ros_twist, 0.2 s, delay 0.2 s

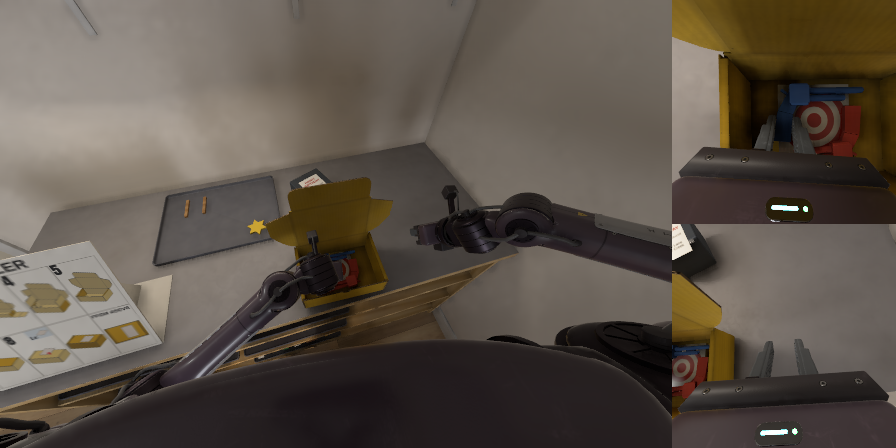R 436 -299 915, 57 5 -82, 9 -100 -1, 30. L 391 -7 828, 41 -1 -91, -2 -100 0, 23. Base. Head -9 54. Camera 126 -13 1440, 57 -9 -82, -15 -99 0

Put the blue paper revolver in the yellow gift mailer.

right_twist: {linear: {x: 0.000, y: 0.000, z: 0.000}, angular: {x: 0.00, y: 0.00, z: 0.00}}
right_gripper: {position: 0.030}
left_twist: {linear: {x: 0.000, y: 0.000, z: 0.000}, angular: {x: 0.00, y: 0.00, z: 0.00}}
left_gripper: {position: 0.042}
cmd_vel: {linear: {x: 0.000, y: 0.000}, angular: {z: 0.00}}
head: {pan: 0.00, tilt: 0.00}
